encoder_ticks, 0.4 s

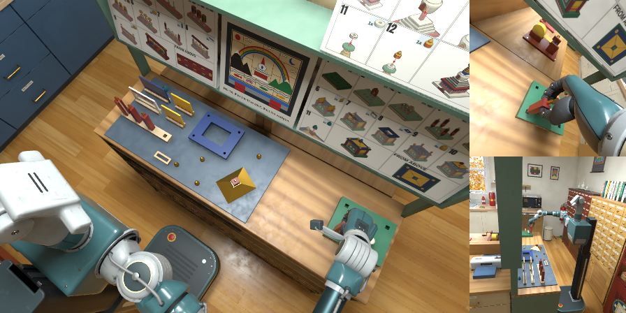R joints 92 98 -91 98 89 -53 2, 463 -514 142, 2 1 -100, 100 -2 2, 15, tips 15 31 124, 24 60 125, 6 61 125, -10 43 55, -22 42 50. Torso joints 691. Base. Camera 183 -367 1027, 30 26 -92, 57 -82 -5
3095,3162,1017,3164,3065,1443,2065,15,15,31,124,24,60,125,6,61,125,-10,43,55,-22,42,50,691,0,0,2048

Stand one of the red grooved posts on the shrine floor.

3089,3161,1012,3165,3063,1453,2067,0,17,45,120,23,52,123,6,55,123,-10,43,55,-22,42,50,691,0,0,2048
